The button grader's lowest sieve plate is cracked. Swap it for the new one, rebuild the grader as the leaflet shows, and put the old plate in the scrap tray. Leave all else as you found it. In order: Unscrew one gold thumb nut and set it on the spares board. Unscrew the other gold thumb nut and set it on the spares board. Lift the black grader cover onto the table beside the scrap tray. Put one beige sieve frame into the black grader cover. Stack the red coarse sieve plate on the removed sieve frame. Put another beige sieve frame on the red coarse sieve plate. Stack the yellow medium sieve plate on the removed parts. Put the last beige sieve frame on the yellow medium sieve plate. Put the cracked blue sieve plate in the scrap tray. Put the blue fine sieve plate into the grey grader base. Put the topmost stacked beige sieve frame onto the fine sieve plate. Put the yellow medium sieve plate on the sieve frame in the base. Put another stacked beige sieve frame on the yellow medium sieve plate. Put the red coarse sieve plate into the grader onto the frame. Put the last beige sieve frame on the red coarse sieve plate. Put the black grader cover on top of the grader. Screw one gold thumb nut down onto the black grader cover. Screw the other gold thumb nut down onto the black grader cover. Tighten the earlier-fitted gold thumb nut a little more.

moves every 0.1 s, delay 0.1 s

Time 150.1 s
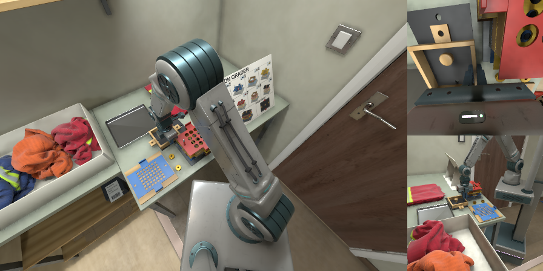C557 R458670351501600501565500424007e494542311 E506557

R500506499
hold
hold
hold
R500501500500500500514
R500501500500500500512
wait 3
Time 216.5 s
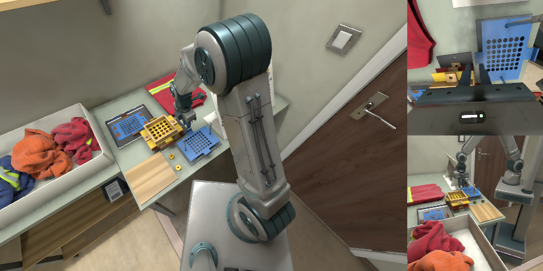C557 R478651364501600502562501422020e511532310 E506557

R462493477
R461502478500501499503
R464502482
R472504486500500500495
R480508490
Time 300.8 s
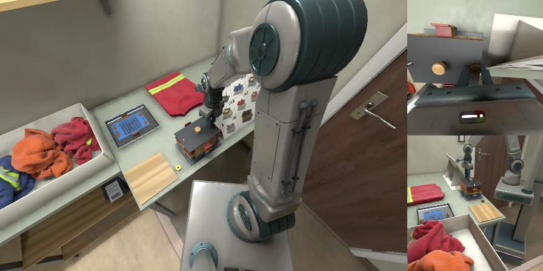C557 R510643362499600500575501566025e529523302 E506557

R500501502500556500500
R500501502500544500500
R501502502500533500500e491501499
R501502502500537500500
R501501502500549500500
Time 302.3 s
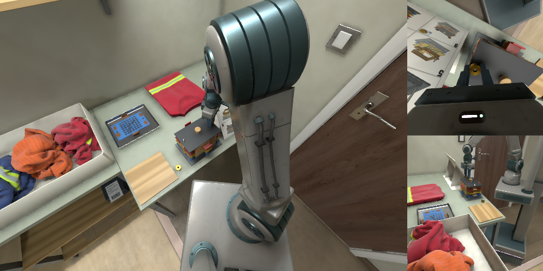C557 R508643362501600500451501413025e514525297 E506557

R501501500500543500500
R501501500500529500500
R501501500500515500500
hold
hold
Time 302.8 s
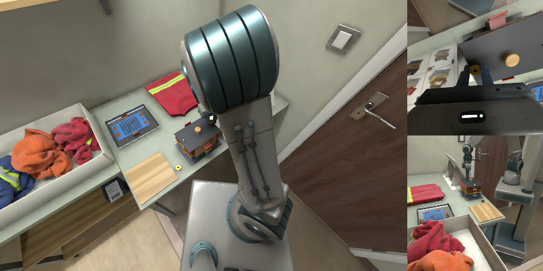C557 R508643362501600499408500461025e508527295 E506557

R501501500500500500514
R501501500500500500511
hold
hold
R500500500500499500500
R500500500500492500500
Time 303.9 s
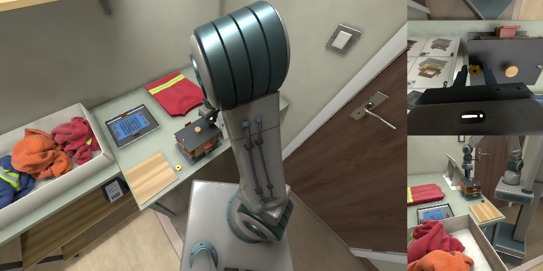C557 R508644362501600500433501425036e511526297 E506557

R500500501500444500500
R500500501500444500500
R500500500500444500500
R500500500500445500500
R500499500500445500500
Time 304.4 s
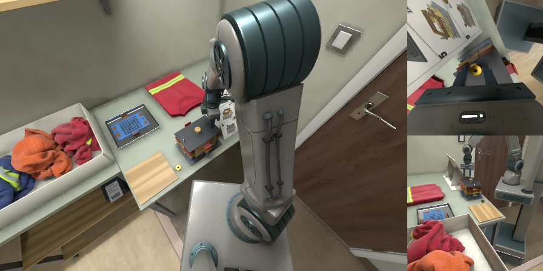C557 R509644361501600501527501404036e518524299 E506557

R500499500500444500500
R501500500500444500500
R501500500499444500500
R500500500499444500500
R500500500500445500500
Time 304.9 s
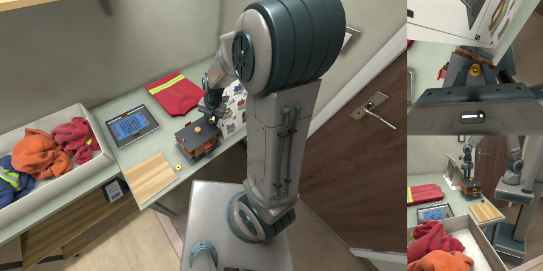C557 R510644362500600501596501471036e524524300 E506557

R500500499500445500500
R500500499500444500500
R500500500500444500500
R500500500500444500500
R500500500500445500500
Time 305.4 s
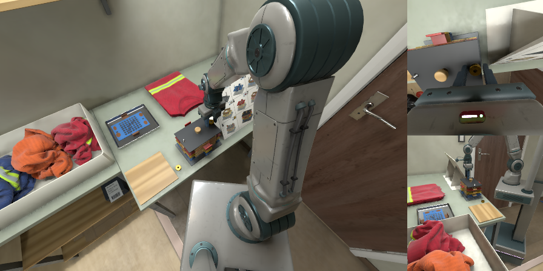C557 R510644362499600501582501557036e529524302 E506557

R500500499500445500500e506500502
R500500500500444500500
R500500500500444500500
R501500500500444500500
R501500500500444500500
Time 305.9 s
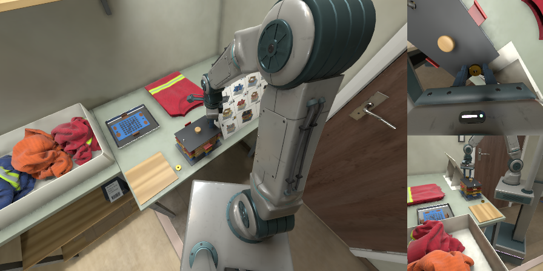C557 R509644363499600499487501599036e533524303 E506557

R500499500500444500500
R500499500500445500500
R500500500500445500500
R500501500500448500500
R500500500500466500500
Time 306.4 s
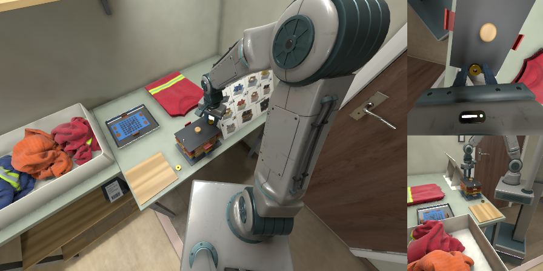C557 R509643363500600499414501551036e538524305 E506557

hold
R500500500500498500500
hold
R500500500500500500464
hold
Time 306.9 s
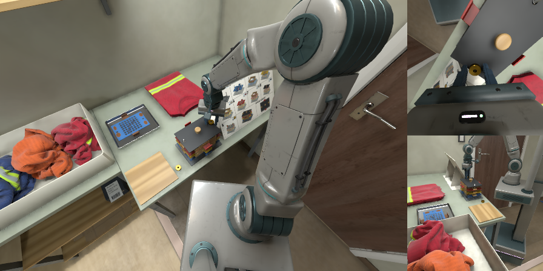C557 R508644363501600499401501514036e540525306 E506557

hold
hold
R500500499500502500500
R500500499500509500500
R500500499499518500500
R499500499500534500500
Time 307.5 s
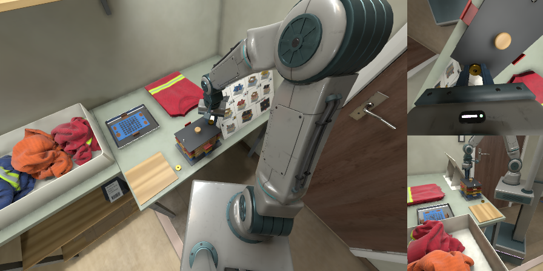C557 R508644362501600499402501518027e540524306 E506557

R499499500500548500500
R499499500500556500500
R499499500500557500500
R498499500500557500500
R498500501500557500500e487500496
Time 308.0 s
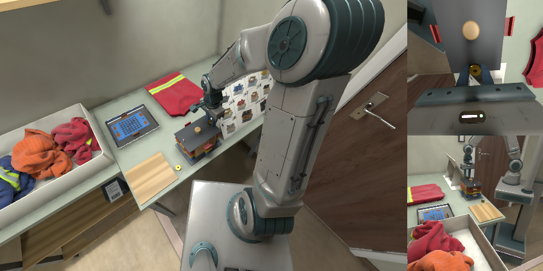C557 R509644363500600499446501584027e536524304 E506557

R498500501500557500500
R498500502500557500500
R498500502500558500500
R499500502500558500500
R499500503501557500500
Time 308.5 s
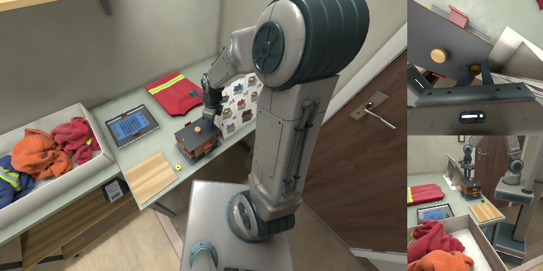C557 R509644363499600499543501590027e530524303 E506557

R499500503501557500500
R499500503501557500500
R500500503501555500500
R500500503501543500500
R500500503501533500500
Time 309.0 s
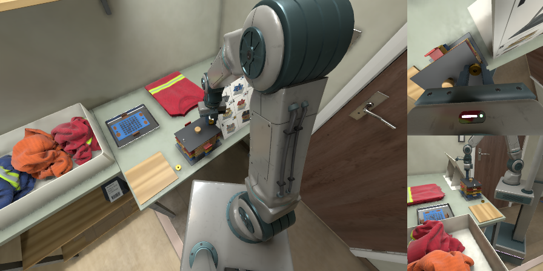C557 R510644362499600500599501512027e526524301 E506557

R500500503501537500500
R501500503501548500500
R501500503501555500500
R501500503501558499500e485501496
R502500502500558499500
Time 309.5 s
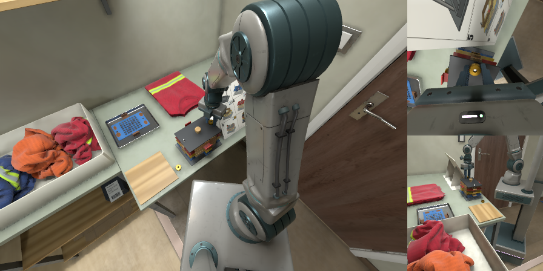C557 R509644361500600501579501439027e522524300 E506557

R502500502500557499500
R502499502500557500500
R502499501500558499500
R502499501500558499500
R502500500500557499500
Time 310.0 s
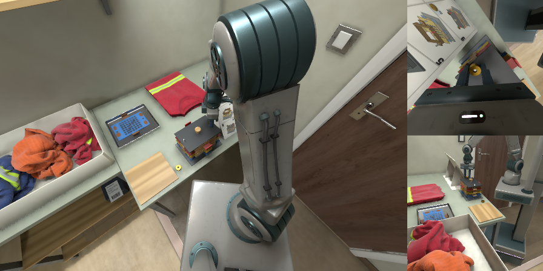C557 R509644361501600500489500401027e516525298 E506557

R502500500500557499500
R502499501500555499500
R501500501500543500500
R501500500500528500500
R501500500500514500500
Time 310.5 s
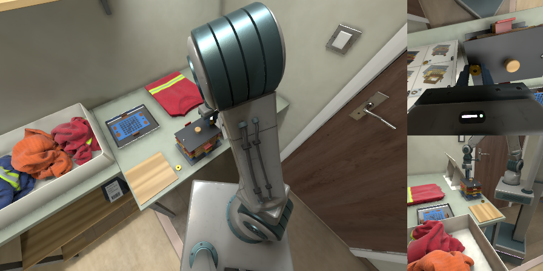C557 R508644362501600499413500450027e509527296 E506557

hold
hold
R501500500500500500515
R501500500500500500509
hold
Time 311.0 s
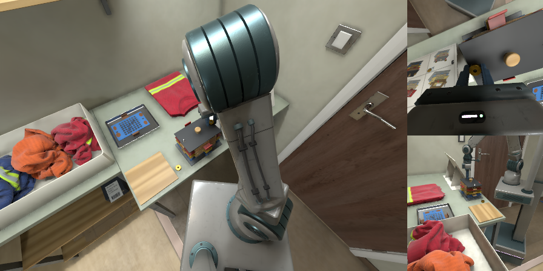C557 R508644362501600499408500462036e508527296 E506557

hold
R499500500500499500500
R499500500500492500500
R499500501500482500500
R500500501500466500500
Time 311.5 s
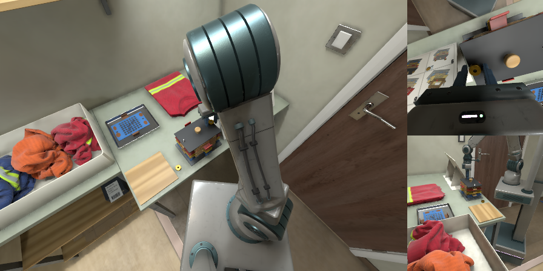C557 R508644362501600499411500455036e508527296 E506557

R501499500500453500500
R501499499500446500500
R500499499500444500500
R500500500500444500500
R500500501500444500500
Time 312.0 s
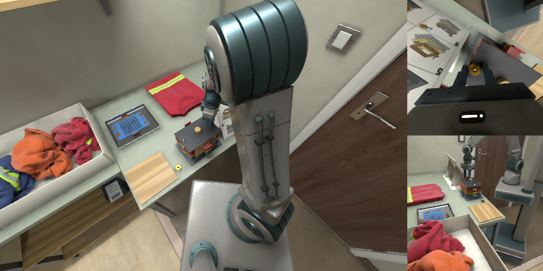C557 R508644361501600500478500403036e514525298 E506557

R501500500500444500500
R500500500500445501500
R500500500500445501500
R500500501500444500500
R500500500500444500500e506500502
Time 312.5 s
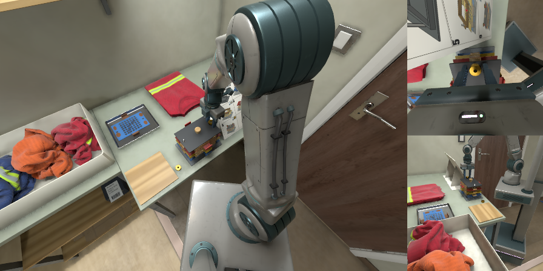C557 R509644361500600501570501428036e521524300 E506557

R500500500500444500500
R500500499500444500500
R501500500500445500500
R501500500500445500500
R500500500500444500500
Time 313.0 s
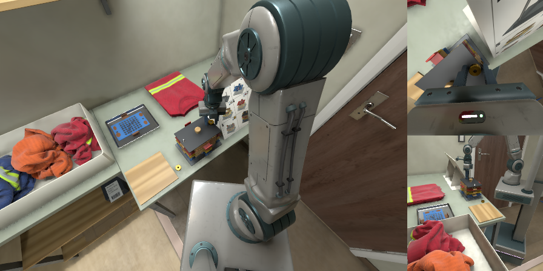C557 R510644362499600501598501520036e525524301 E506557

R500500500500444500500
R500499500500444500500
R501499500500445500500
R500500500500445500500
R500500500500444500500
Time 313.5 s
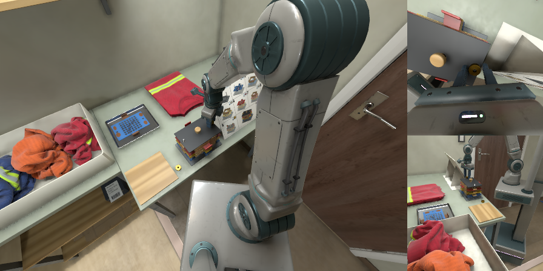C557 R510644363499600500536501593036e530524302 E506557

R500500500500444500500
R500500500500444500500
R500500500500444500500
R500500500500444500500
R500500500500445500500
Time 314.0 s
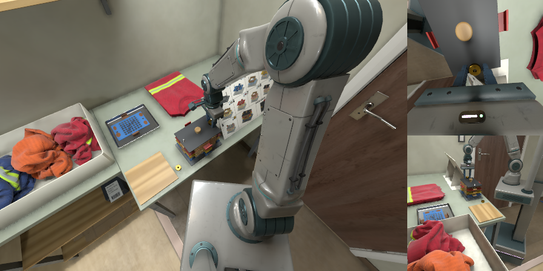C557 R509644363499600499449501586036e535524304 E506557

R500500500500445500500
R500500500500448500500
R500500500500466500500
hold
hold
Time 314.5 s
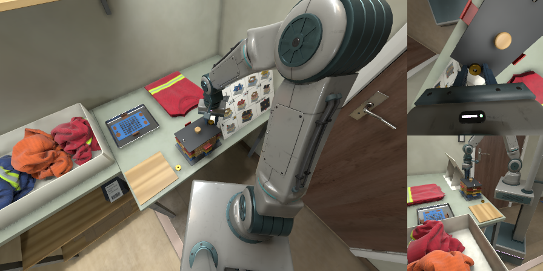C557 R508644363501600499401501514036e540525306 E506557

hold
R500500500500500501464
hold
R500500500500500500500
hold
R500500500500505500500
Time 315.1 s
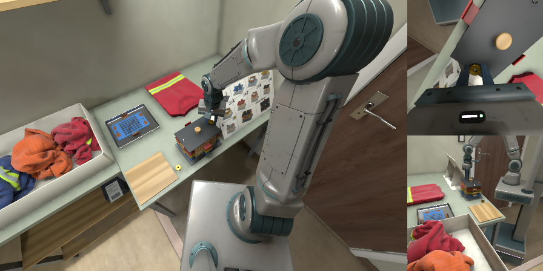C557 R508644363500600499401500514027e541525306 E506557

R500500500500512500500e494499498
R500500500500526500500
R500500500500542500500
R500500500500553500500
R500499500500557500500
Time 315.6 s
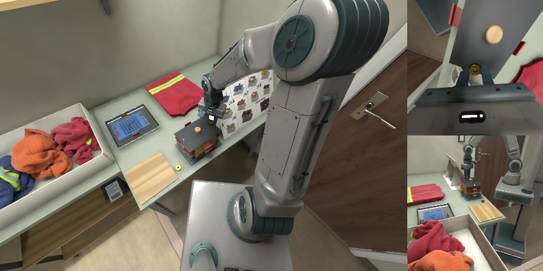C557 R508644363500600499412500548027e538524305 E506557

R499499500500557500500
R499499501500557500500
R499499501500557500500
R499500501500557500500
R500500501500557500500
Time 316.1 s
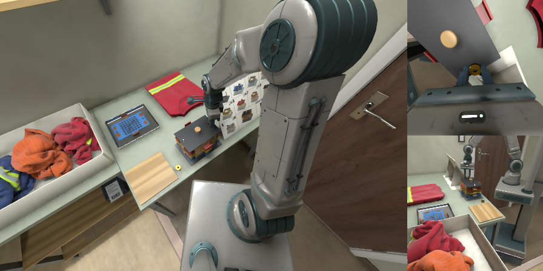C557 R509644363499600500494500600027e533524303 E506557

R500500501500557500500
R499500501500557500500
R499500501500557500500
R499500501500556500500
R499500502500557500500
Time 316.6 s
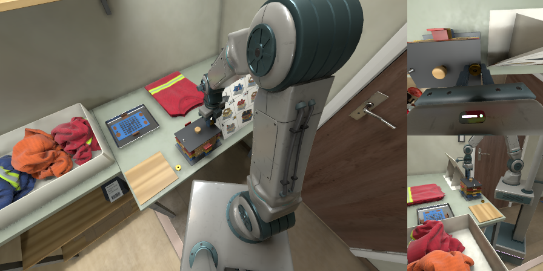C557 R510644362499600501582500557027e528524302 E506557

R500500502500549500500
R500500502500535500500
R500500502500533500500
R500500502500543500500e489501497
R500500502500552500500
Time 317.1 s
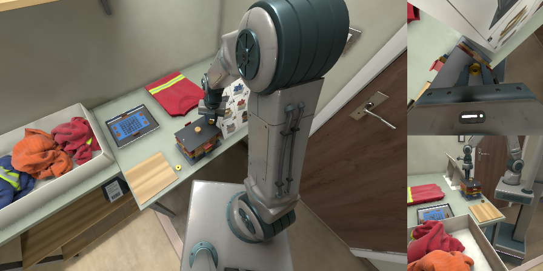C557 R509644361500600501598500481027e524524301 E506557

R501500502501556500500
R501500502501557500500
R501500502500557500500
R501500502500557500500
R501500501500557500500
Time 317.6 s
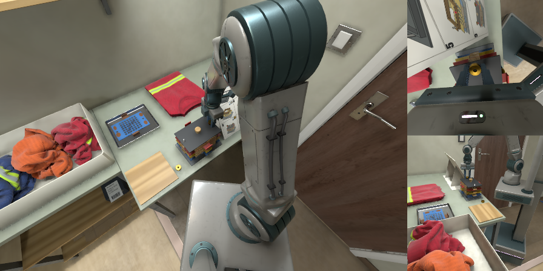C557 R509644361501600501539500408027e519524299 E506557

R501500501500557499500
R501500501500557499500
R501500501500557499500
R501500501500557500500
R501500501500549500500
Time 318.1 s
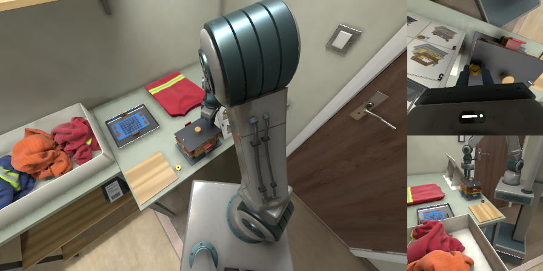C557 R508644362501600500442500419027e512526297 E506557

R500500500500536500500e486504497
R500500500500521500500
hold
R500500500500502500500
hold
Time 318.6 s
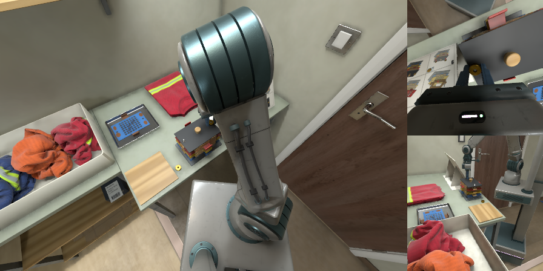C557 R508644362501600499408500462027e507527296 E506557

hold
R500500500500500500514
R500500500500500500509
hold
hold
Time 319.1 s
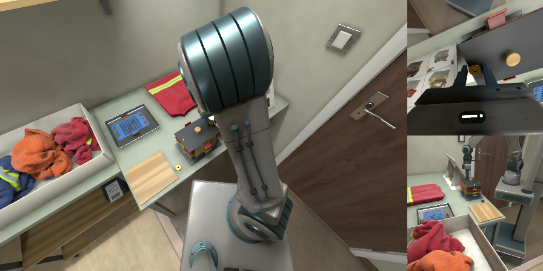C557 R508644362501600499407500462036e507527296 E506557

R500500500500495500500
R500500500500487500500
R501500500500474500500
R501500500500459500500
R501500500500448500500
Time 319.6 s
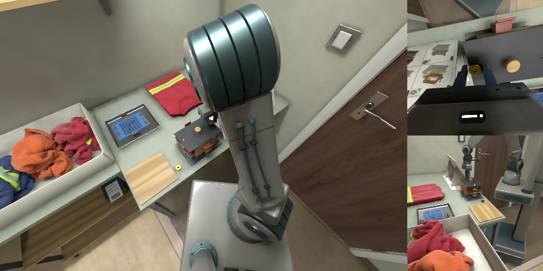C557 R508644362501600499421500439036e508527296 E506557

R500500499500445500500
R500500499500445500500
R501499500500444500500
R501499501500444500500
R500500500500444500500
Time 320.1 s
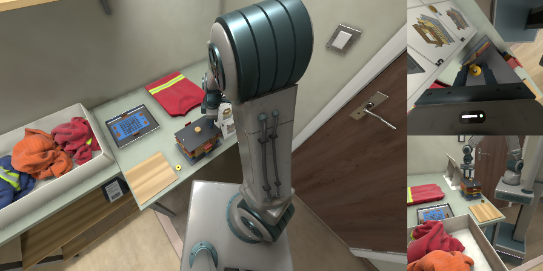C557 R509644361501600501497501400036e516525298 E506557

R499501500500445500500
R500500500500445500500
R500500500500444500500
R500499500499444500500
R500499500499444500500
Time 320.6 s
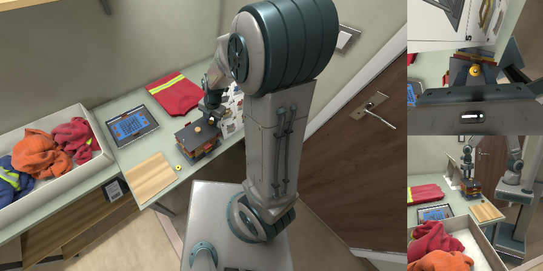C557 R509644361500600502588501452036e522524300 E506557

R500500500500445500500
R500500500500445501500
R500500500500444500500
R501500500500444500500
R501500500500444500500
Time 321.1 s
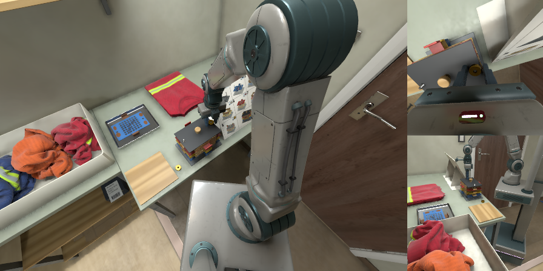C557 R510644362499600501588500548036e527524302 E506557

R501500500500444500500
R500500500500444500500
R500500500500445500500e506500502
R500500500500445500500
R500500500500444500500
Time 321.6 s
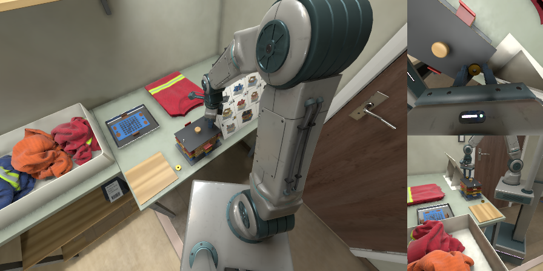C557 R509644363499600499507501600036e532524303 E506557

R501500500500444500500
R500500500500444500500
R499500500500444500500
R499500500500445500500
R500500500500445500500
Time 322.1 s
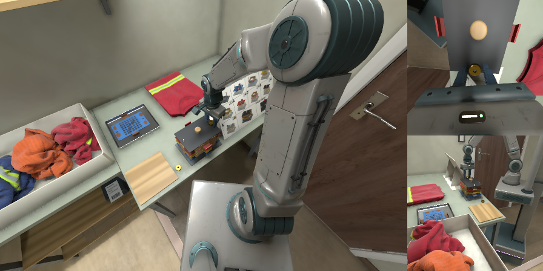C557 R509644363500600499420501559036e537524305 E506557

R500500500500456500500
R500500500500477501500
hold
R500500499500500500500
hold
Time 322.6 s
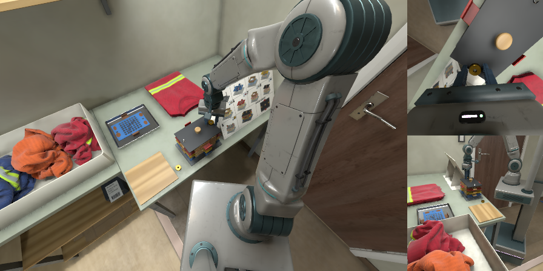C557 R508644363500600499401500514036e541525307 E506557

hold
R500499500500500500464
hold
hold
hold
R500500501500505500500
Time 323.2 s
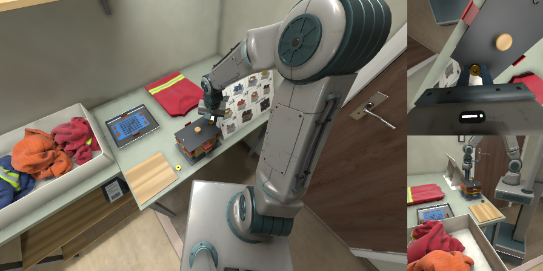C557 R508644362501600499401501514025e540525306 E506557

R500500500500513500500
R500500500500526500500
R500500500500542500500
R499500500500553500500
R499500500500556500500
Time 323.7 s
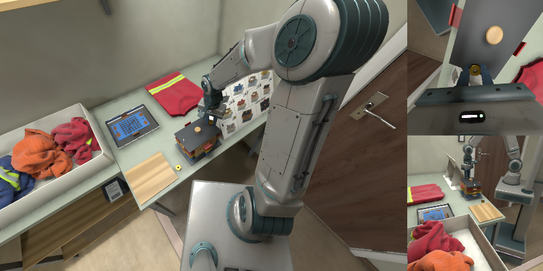C557 R508644363500600499412501548025e538524306 E506557

R499500500500557500500
R499499500500557500500
R499499500500557500500
R499499501500557500500
R499499501500557500500
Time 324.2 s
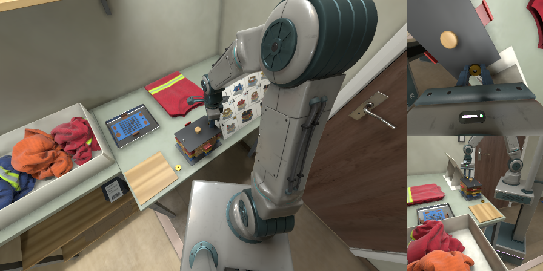C557 R509644363499600499494501600025e533524304 E506557

R500499501500557500500e487500496
R500499501500557500500
R500499501500557500500
R500499501500557500500
R500500501500557500500
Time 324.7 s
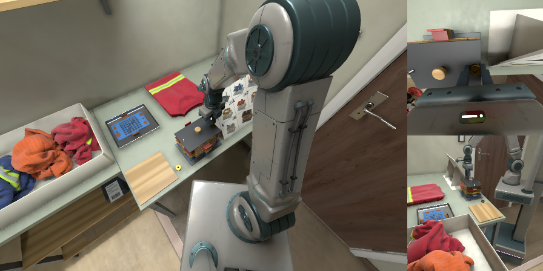C557 R510644362499600501582501557025e528524302 E506557

R500500501500549500500
R500500501500535500500
R500500501500532500500
R500500500500543500500
R500500500500553500500
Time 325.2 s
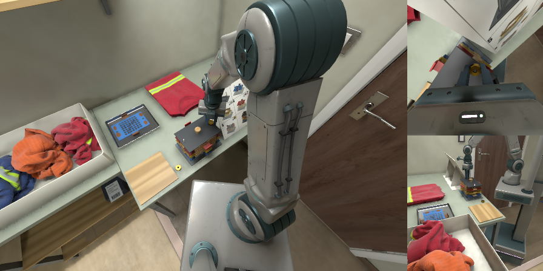C557 R509644362499600501598501481025e524524301 E506557

R500499500500556500500
R500499500500557500500
R500499500500557500500
R500499501500557500500
R499499501500557500500e485503496
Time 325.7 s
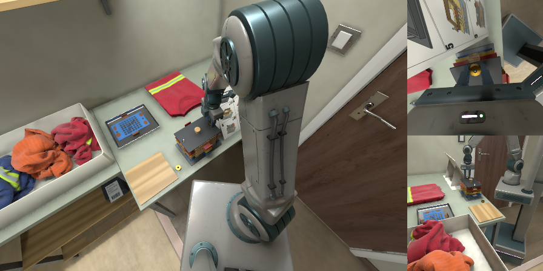C557 R509644361501600501539501408025e519524299 E506557

R499499501500557500500
R499499501500557500500
R499499501500557500500
R500499501500557500500
R500500501500549500500
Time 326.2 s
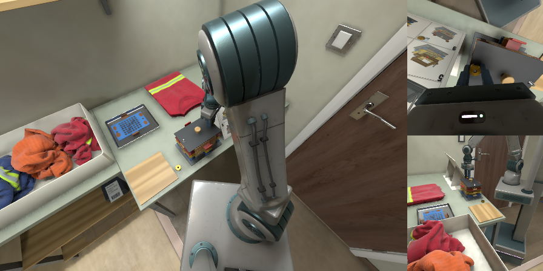C557 R508644362501600500442500419025e511526297 E506557

R500500501500535500500
R500500501500521500500
hold
hold
hold
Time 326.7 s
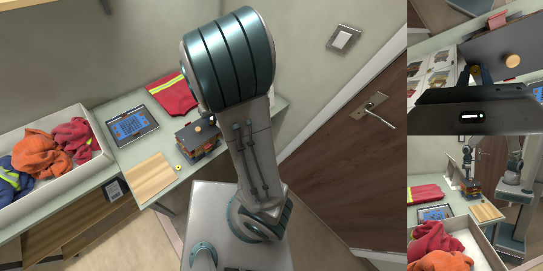C557 R508644362501600499408500462025e507527296 E506557

R500500501500500500515
R500500501500500500511
hold
hold
R500500499500495500500
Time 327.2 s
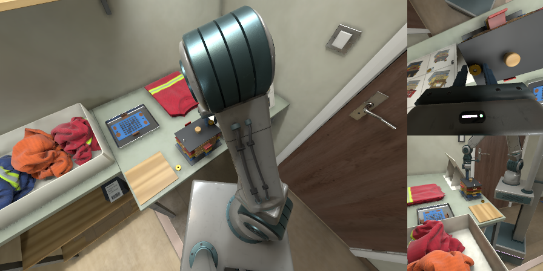C557 R508644362501600499408500462036e507527296 E506557

R500500499500488500500
R500500500500474500500
R500500500500458500500
R501500500500448500500
R501501500500445500500
